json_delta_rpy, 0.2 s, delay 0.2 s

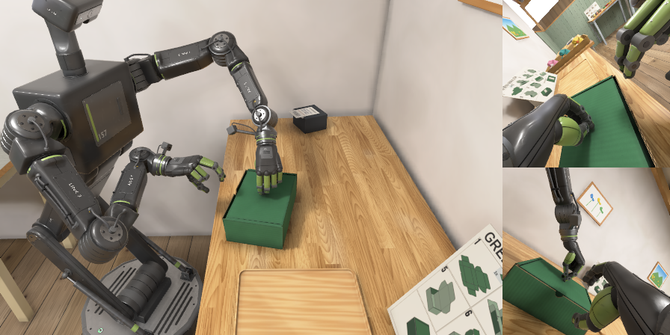R 405 13 934, 70 7 -71, 71 7 71, 60, tips 15 9 124, 24 84 125, 6 84 125, -10 40 66, -21 39 59. L 546 61 897, 4 -11 -99, -36 93 -12, 0, tips 15 -56 118, 23 -49 123, 5 -43 117, -10 -40 66, -21 -39 59. Base. Camera 827 -749 1543, -30 78 -55, 94 34 -5

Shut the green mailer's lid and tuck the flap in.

{"left": {"position": {"x": 0.5, "y": 0.4, "z": 9.1}, "rotation": {"roll": -1.3, "pitch": -1.0, "yaw": -0.1}, "grip": 0.14, "thumb": {"thumb_x": 0.4, "thumb_y": 3.6, "thumb_z": 0.0}, "index": {"index_x": -0.1, "index_y": -3.1, "index_z": 0.3}, "middle": {"middle_x": 0.1, "middle_y": -2.0, "middle_z": -0.3}}}
